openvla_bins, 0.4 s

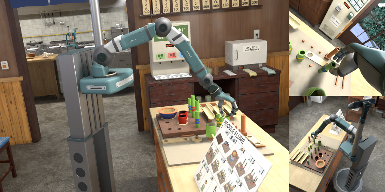R 455 100 1688, 8 96 27, 100 -7 -7, 31, tips 15 24 124, 24 70 125, 7 70 125. Base. Camera 736, -8 -96 -27

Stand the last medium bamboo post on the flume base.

130 146 133 128 128 128 54 128 132 128 128 124 127 128 124 128 128 128 128
